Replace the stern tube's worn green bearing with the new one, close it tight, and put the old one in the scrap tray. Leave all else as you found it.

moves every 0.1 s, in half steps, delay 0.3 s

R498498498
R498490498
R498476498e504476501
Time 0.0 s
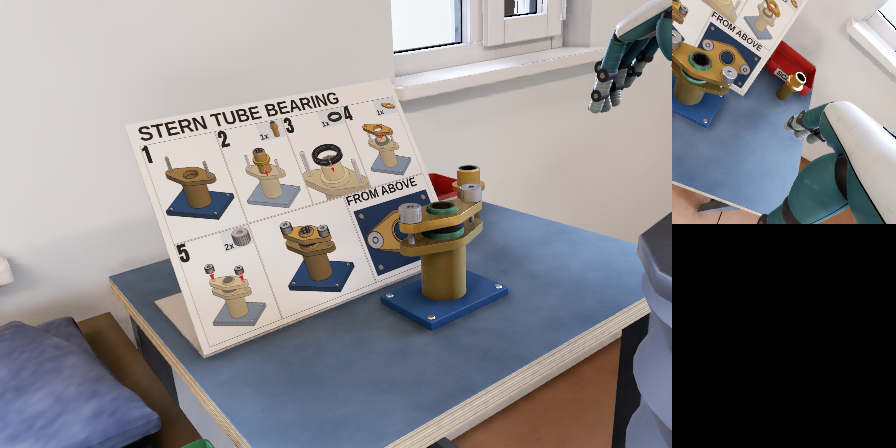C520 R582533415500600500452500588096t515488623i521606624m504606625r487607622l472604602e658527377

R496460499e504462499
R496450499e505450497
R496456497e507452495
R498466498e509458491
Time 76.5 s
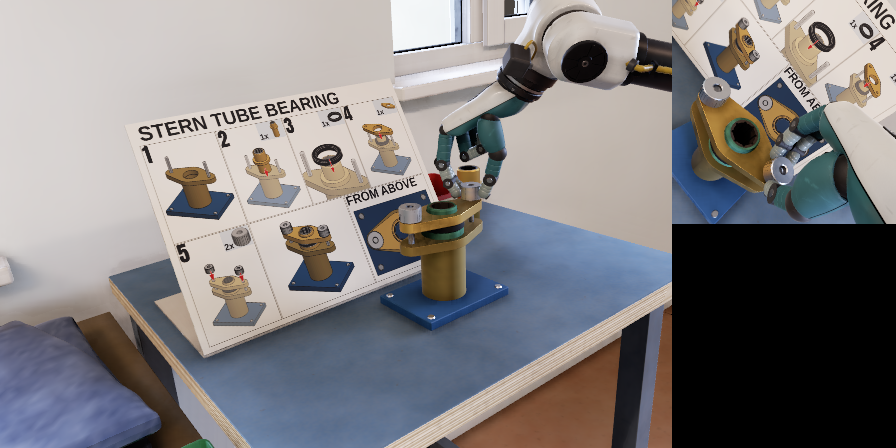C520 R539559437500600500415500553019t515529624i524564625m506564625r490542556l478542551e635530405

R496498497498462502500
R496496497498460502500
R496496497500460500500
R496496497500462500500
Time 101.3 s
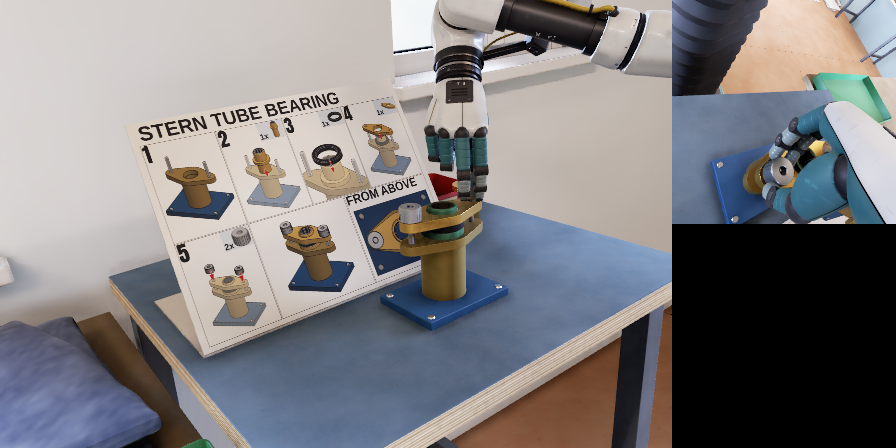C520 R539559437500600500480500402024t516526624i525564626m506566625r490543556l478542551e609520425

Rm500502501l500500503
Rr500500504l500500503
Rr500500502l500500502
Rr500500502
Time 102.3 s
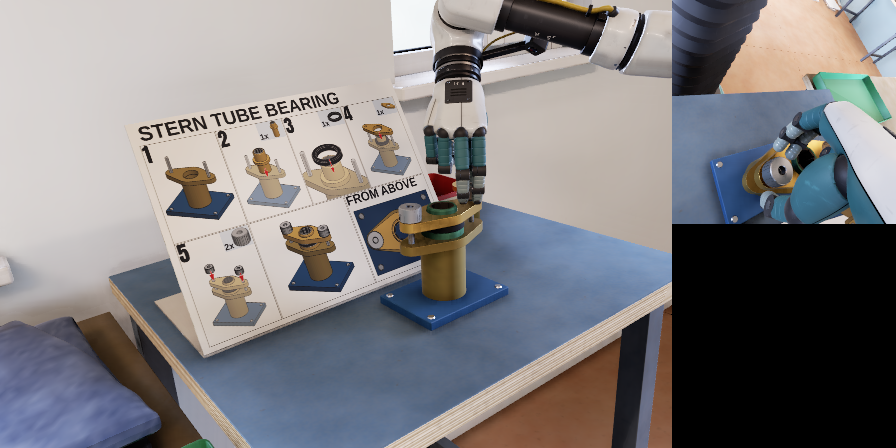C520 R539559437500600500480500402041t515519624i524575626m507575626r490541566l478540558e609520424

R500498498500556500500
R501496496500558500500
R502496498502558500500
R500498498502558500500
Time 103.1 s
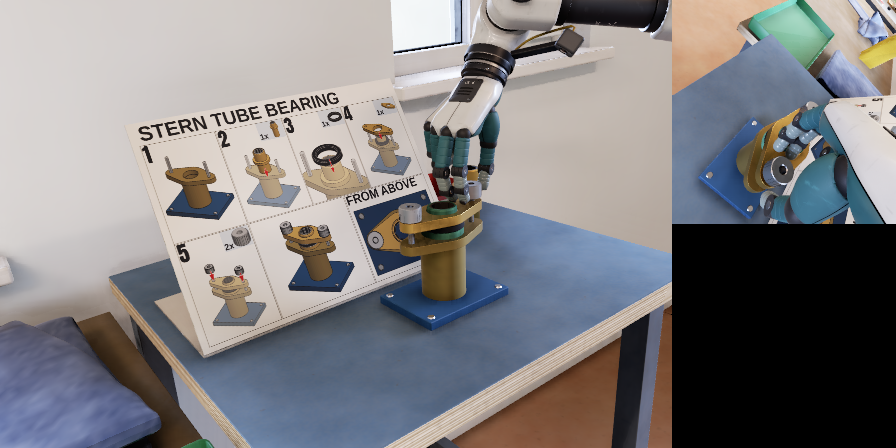C520 R539559437501600500425501433040t515519624i524575626m507575626r490541566l479539560e629510430

R498498498500558502500
R499498496500558502500
R499498496500558500500
R499498496500558500500
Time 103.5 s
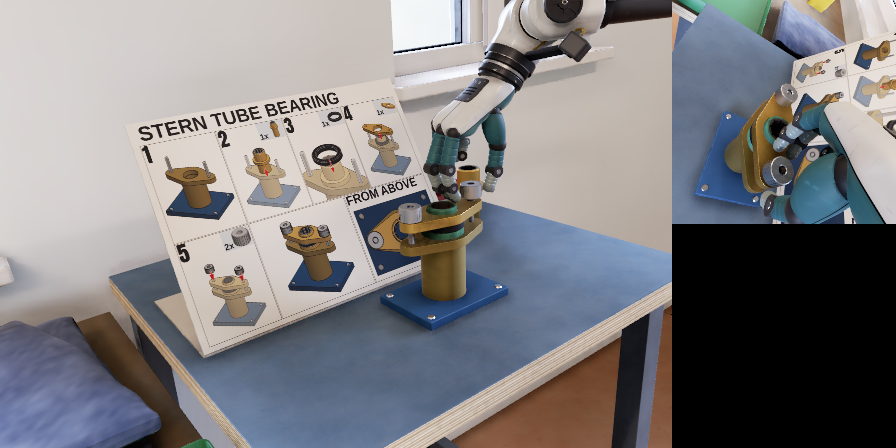C520 R539559437501600500407501464040t515519624i524575626m507575626r490541566l479539560e638501432

R498498498502558500500
R498498498502558500500
R498498498500558500500
R498500498500558498500
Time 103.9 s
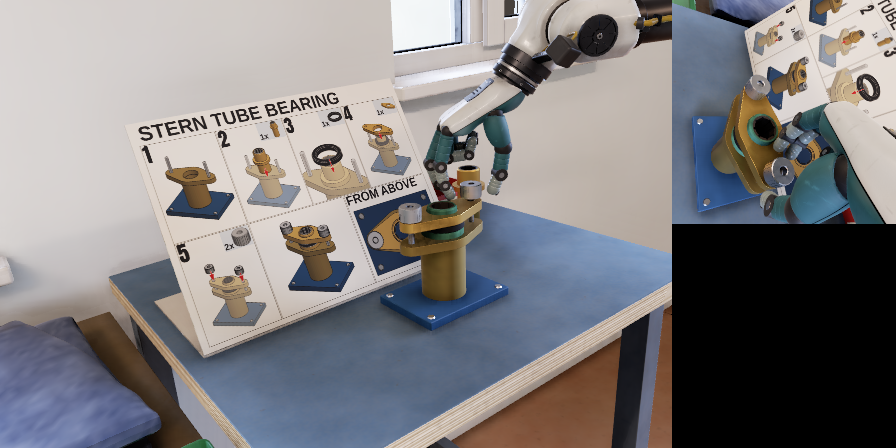C520 R539559437500600499401500510040t515519624i524575626m507575626r490541566l479539560e643505428

R498500500500558498500
R496500499500558498500
R496500499500558498500
R496500497500558498500
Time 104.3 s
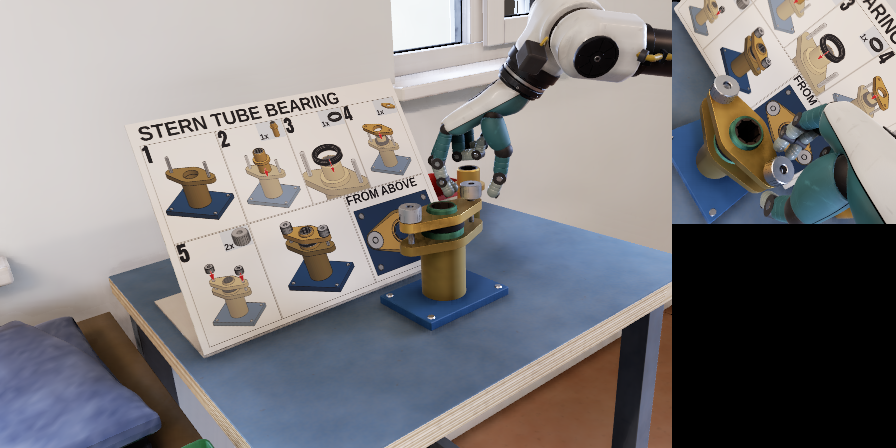C520 R539559437499600499413500550040t515519624i524575626m507575626r490541566l479539560e640524412

R498498498500558498500
R498500498500556498500
R497500495500556498500
R497500495501558496500
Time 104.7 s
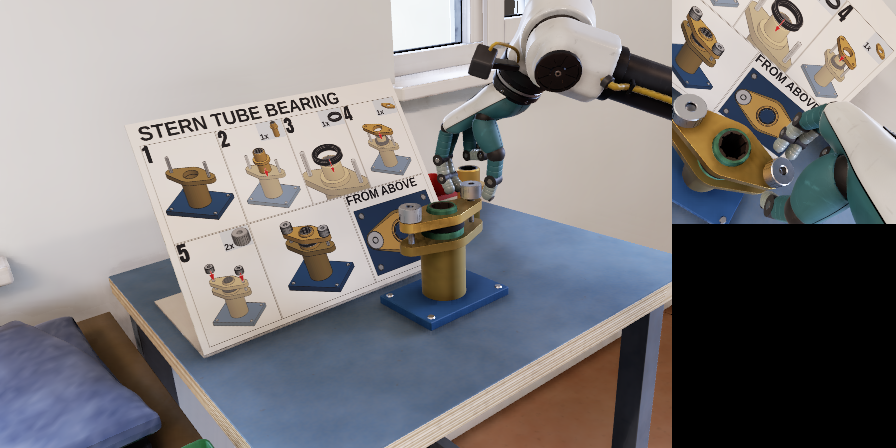C520 R539559437499600500441500581040t515519624i524575626m507575626r490541566l479539560e626539393

R496498497501558496500
R496498497500556498500
R498500498500558500500
R500500498500554500500
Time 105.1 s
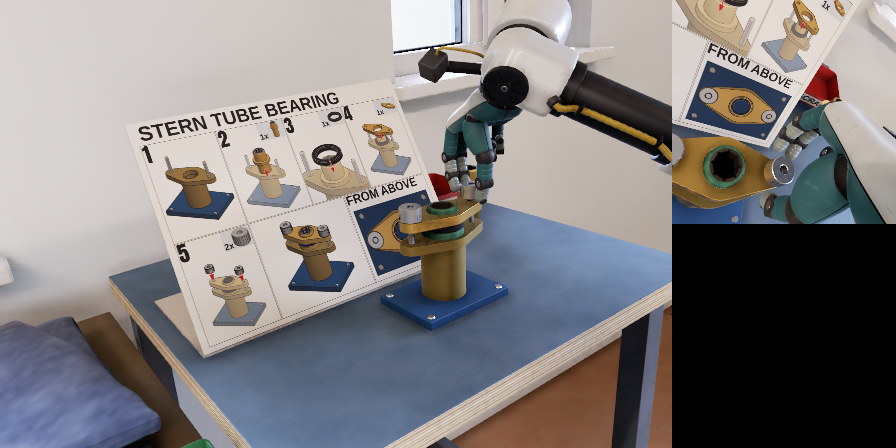C520 R539559437499600500479500598040t515519624i524575626m507575626r490541566l479539560e610545379

R500498498500534498500
hold
hold
hold
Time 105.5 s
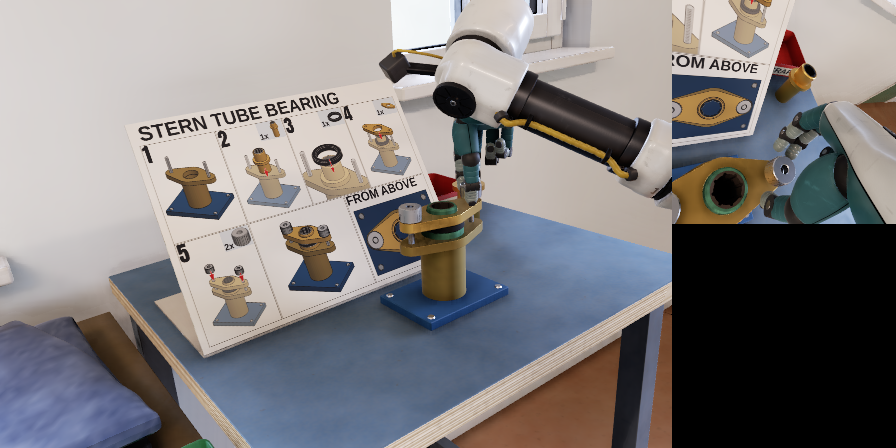C520 R539559437499600500515500599040t515519624i524575626m507575626r490541566l479539560e598545375

R498500498t500505500i500495500m500494500
R498502498
R500498498t500504500i500494500m500494500
R500494498t500504500i500494500m500494500
Rt500504500i500494500m500494500
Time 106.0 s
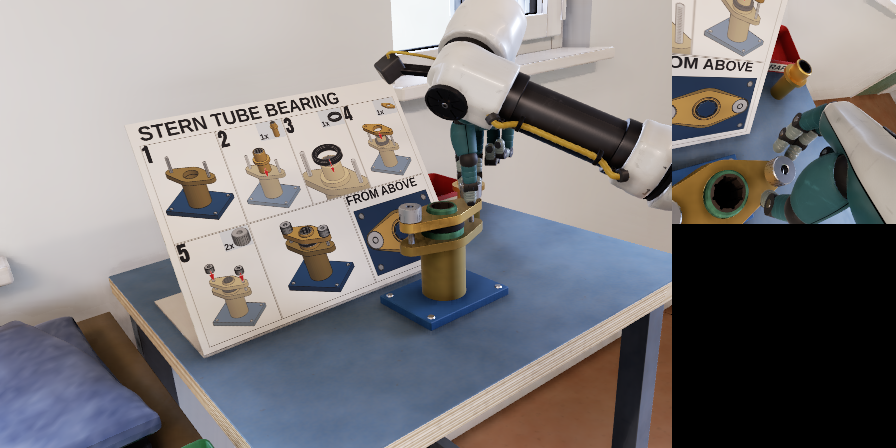C520 R539560437500600500520500598035t515522624i524572626m507571626r490541566l479539560e596545375

Rt500504500i500494500m500494500
Rt500504500i500494500m500499499
Rt500501500i500498500m500497499
R499498496498498500500t500507498i499496498m500494497r500500499l500500499
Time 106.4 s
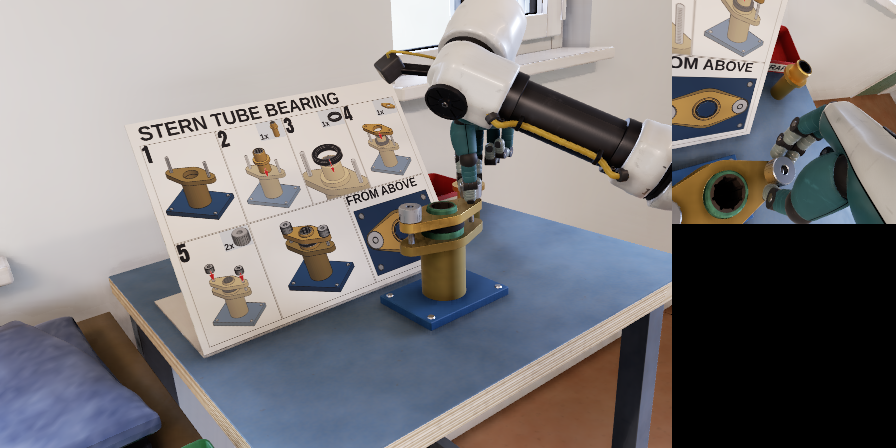C520 R539559437500600500520500598023t515526624i524565626m507565626r490541566l479539560e596545375

R499500496500484500500t501512497i498494498m499492497r500500497l500500497
R500502498500470500500t501512497i498493498m499491497l501500497
R500500498500462500500t501513497i499492498r500500497
R500498498500460500500t500515496i499491497m500491497r500500497l501501498
R499498496500460500500t500516495l500500498
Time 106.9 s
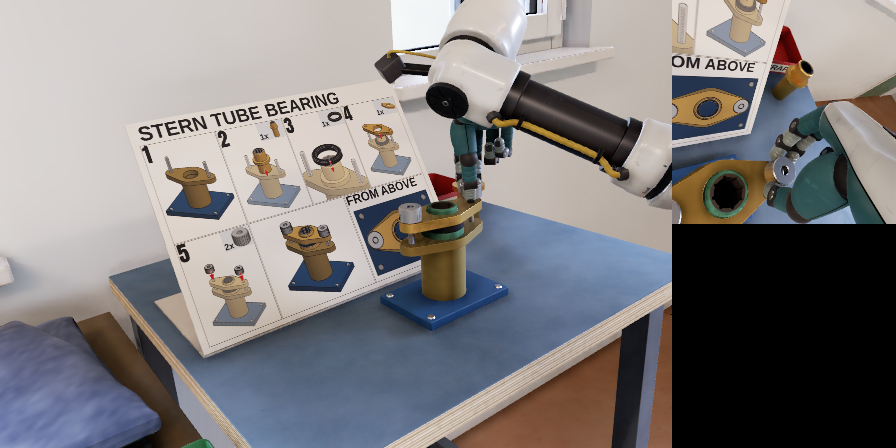C520 R539559437500600500516500599020t515528624i524563626m506564626r490541565l479539558e597545375

R499498496500460500500r500500497l500500498
R501498496500460500500l500500498
R501498496500460500500t500515495r500501497l500501498
R500498498500462500500
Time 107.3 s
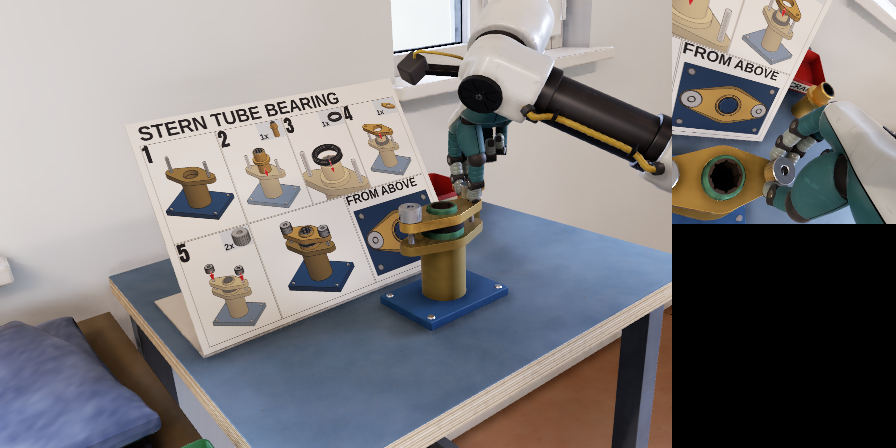C520 R539559437500600500488500599019t516529624i524563625m506563626r490540561l479539555e605545377

R500498498500462502500
R501496496500460502500r499501498l500501499
R501496496500460500500
R498498498498460500500
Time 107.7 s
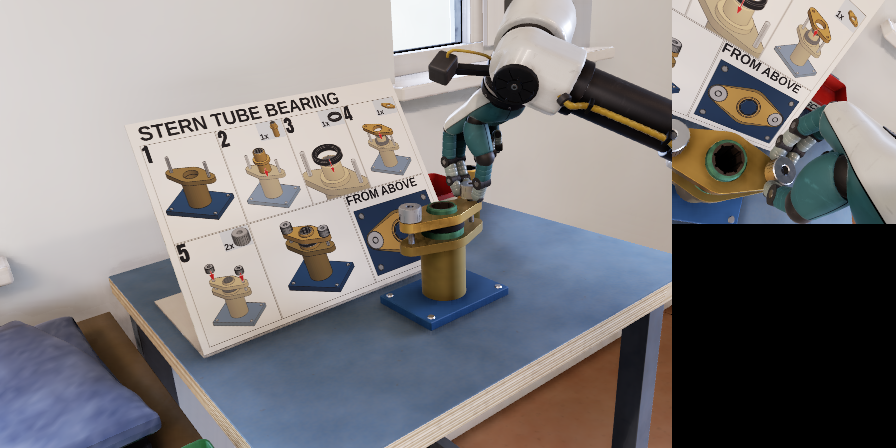C520 R539559437500600500461500592019t516529624i524563625m506563626r490541558l479540553e614544382

R498496498498462500500t499515496r500501499l500501499
R500496498500462500500
R498496498500460500500
R498496498500460500500
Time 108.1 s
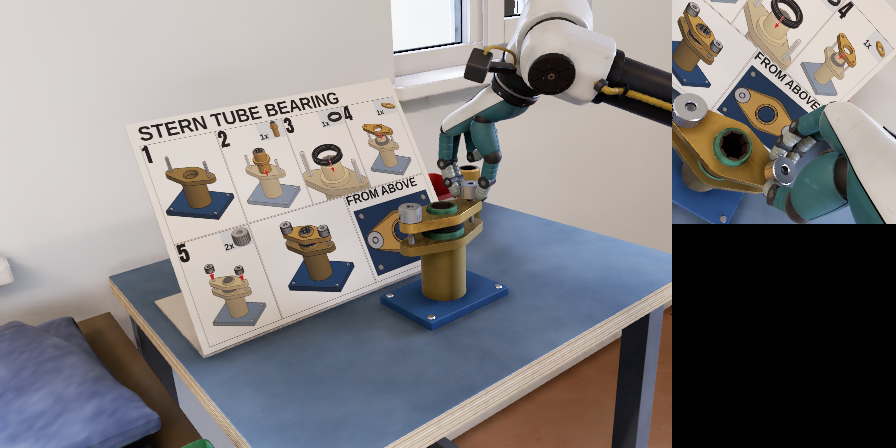C520 R539559437500600500439500579019t516529624i524563625m506563626r490542556l478541552e625540392

R498496498500462502500
R498496498500460502500
R498496498500460500500
R498496498500462500500
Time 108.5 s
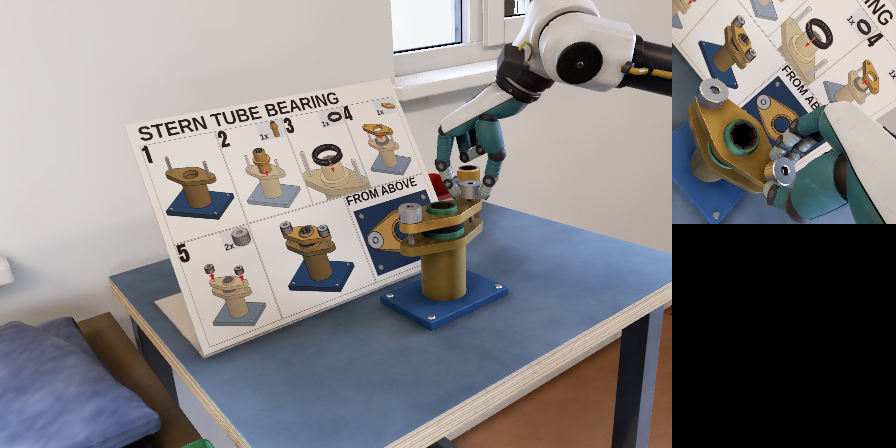C520 R539559437501600500417500556019t516528624i524563625m506563626r490543556l478542551e635531405

R498496500500462500500
R498496500500460500500
R498498500500460500500
R498496500500462500500
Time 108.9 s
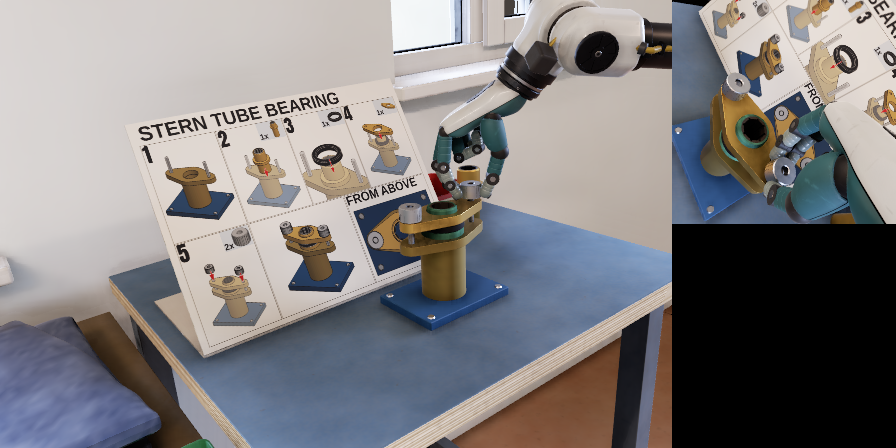C520 R539559437500600500405500531019t515529624i524563625m506563626r490543556l478542551e641518418

R498496500500460500500
R498496500500460500500
R498496500500460500500
R498496500500462500500
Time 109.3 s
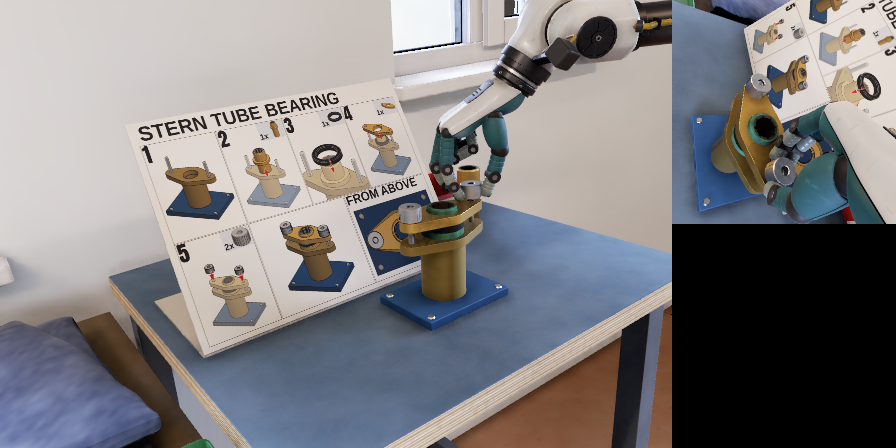C520 R539559437500600500400500503019t515529624i524562625m506563626r490543556l478542551e642505427

R498496500500462500500t499516495
R498496500500460500500
R498498500500460500500
R498498500500460500500
